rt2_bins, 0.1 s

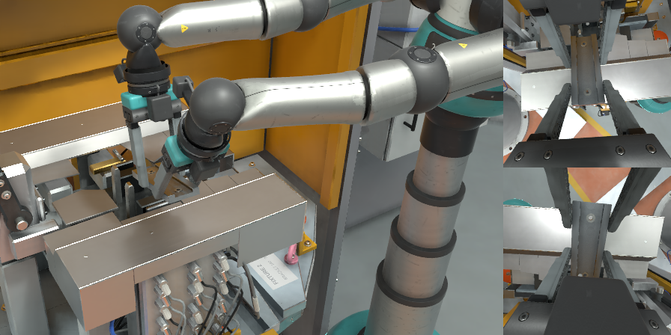R 575 -73 203, 0 25 -97, 100 1 1, 52. L 575 -20 215, 1 -51 -86, -100 -1 0, 52. Camera 926 715 811, -45 -69 -57, -85 52 5

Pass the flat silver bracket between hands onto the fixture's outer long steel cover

0 128 128 128 128 128 128 36 128 128 128 128 128 128 122
